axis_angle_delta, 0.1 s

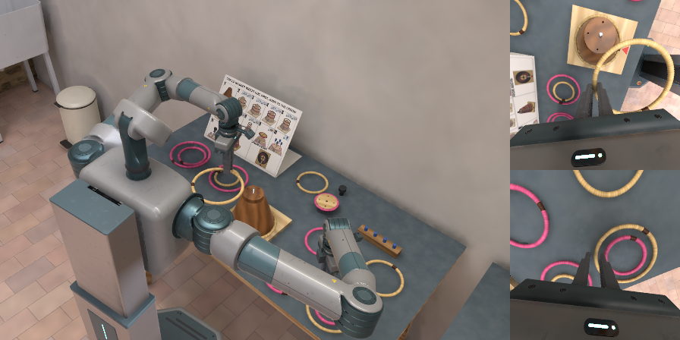R 349 -493 45, 0 0 -100, -71 -71 0, 21. L 453 -17 220, -1 0 -100, -98 -20 1, 11. Base. Camera -625 -791 1410, 64 39 -67, 55 -83 4

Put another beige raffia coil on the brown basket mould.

right position: 0.0 0.0 0.0
left position: 3.0 -2.5 -1.3; rotation: 0.01 -0.01 1.00 31.5; gripper: 0.0
base: 0.0 0.0 0.0
